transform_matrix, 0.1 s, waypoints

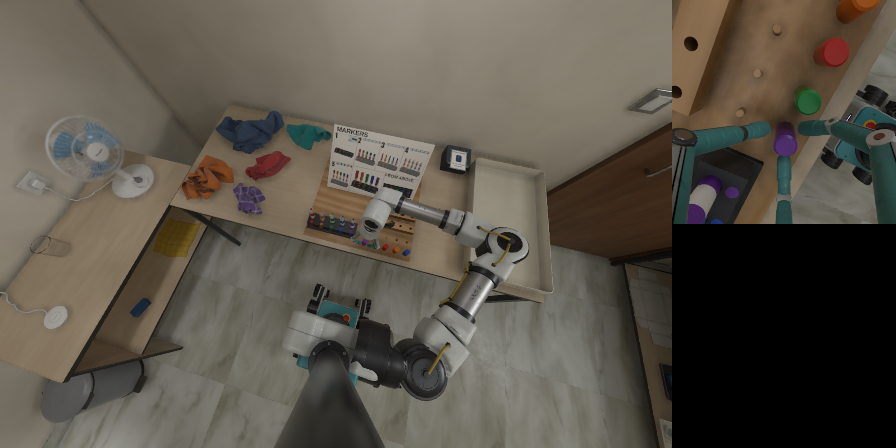R 427 -25 38, 0 0 -100, -100 4 0, 33, tips 0 -23 200, 20 12 199, -20 11 199. Base. Camera 115 11 998, 34 11 -93, 29 -96 0
matrix: -0.037 -0.999 -0.001 0.427 -0.999 0.037 0.001 -0.025 -0.001 0.001 -1.000 0.038; gripper: 0.033; thumb: 0.000 -0.023 0.200; index: 0.020 0.012 0.199; middle: -0.020 0.011 0.199
base: 0.000 0.000 0.000

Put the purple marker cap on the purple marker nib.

matrix: -0.038 -0.999 -0.001 0.427 -0.999 0.038 0.001 -0.025 -0.001 0.001 -1.000 0.038; gripper: 0.025; thumb: 0.000 -0.018 0.200; index: 0.016 0.010 0.199; middle: -0.016 0.009 0.199
base: 0.000 0.001 0.000
